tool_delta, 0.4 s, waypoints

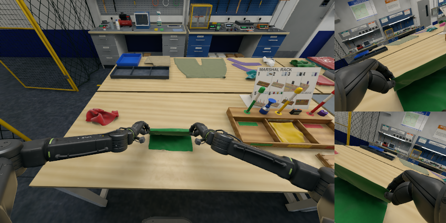R 127 541 377, -40 88 24, 2 -25 97, 0, tips 15 36 103, 17 48 105, 3 47 104, -10 44 102, -23 45 92. L -103 537 384, 40 89 23, -1 26 -97, 0, tips 14 -38 102, 18 -48 105, 3 -47 104, -11 -43 102, -23 -45 92. Base. Head 0 45. Camera 636, 0 71 71, 100 0 0

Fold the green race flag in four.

R493478517495496498500t499506498i500494498m500499499r500501500l500500500 L492521517504497502500t500495498i499506498m500499501l500499500 B500500500
